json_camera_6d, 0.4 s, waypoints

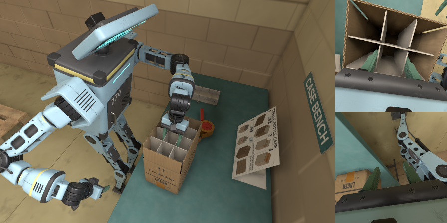R -331 369 968, 20 19 96, -91 -31 26, 60. L 16 137 901, -15 85 51, -91 -32 27, 62. Base. Camera 1070, 4 -70 -72
{"right": {"position": [-0.331, 0.369, 0.968], "rotation": [-0.351, 0.929, -0.114, -0.914, -0.313, 0.257], "gripper": 0.060}, "left": {"position": [0.016, 0.137, 0.901], "rotation": [-0.395, 0.424, -0.815, -0.906, -0.324, 0.271], "gripper": 0.062}, "base": [0.000, 0.000, 0.000]}

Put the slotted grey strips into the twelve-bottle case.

{"right": {"position": [-0.330, 0.369, 0.967], "rotation": [-0.350, 0.930, -0.114, -0.914, -0.313, 0.258], "gripper": 0.060}, "left": {"position": [0.013, 0.201, 0.967], "rotation": [-0.403, 0.422, -0.812, -0.903, -0.330, 0.276], "gripper": 0.022}, "base": [0.000, 0.000, 0.000]}
